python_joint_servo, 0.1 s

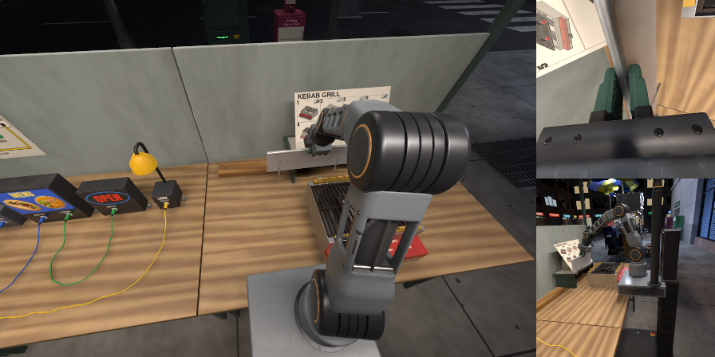R joints 12 14 110 11 29 -111, 546 -88 308, 45 0 -89, -89 0 -45, 12. Torso joints 579. Base. Head -8 50. Camera 17 155 802, 64 -9 -77, -14 -99 0
arm.servo_j([0.216, 0.250, 1.924, 0.196, 0.514, -1.934])
arm.gripper.move(0.012)
torso.move(0.579)
base.move(0.000, 0.000, 0.000)
head.move(-0.142, 0.873)

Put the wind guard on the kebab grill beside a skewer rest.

arm.servo_j([0.295, 0.263, 1.902, 0.254, 0.534, -2.052])
arm.gripper.move(0.001)
